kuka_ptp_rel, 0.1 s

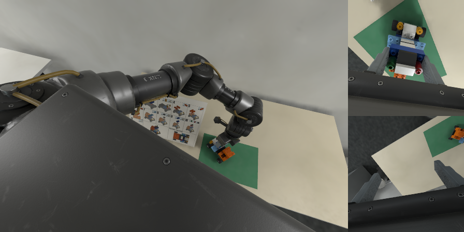R joints -4 136 2 124 -58 34 136, 357 -478 549, 0 0 -100, 0 100 0, 110. L joints 70 -12 -109 70 -69 -14 55, 427 -64 133, 0 0 -100, 88 -47 0, 63. Torso joints 884. Base. Head 32 62. Camera 105 34 831, 40 25 -88, 53 -85 0

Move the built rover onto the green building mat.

R: PTP_REL {A1 0.05, A2 0.00, A3 -0.01, A4 0.04, A5 -0.01, A6 0.00, A7 0.01}
L: PTP_REL {A1 -0.31, A2 -0.01, A3 -0.20, A4 -0.38, A5 0.31, A6 -0.11, A7 -0.34}
L: GRIP(48.1)
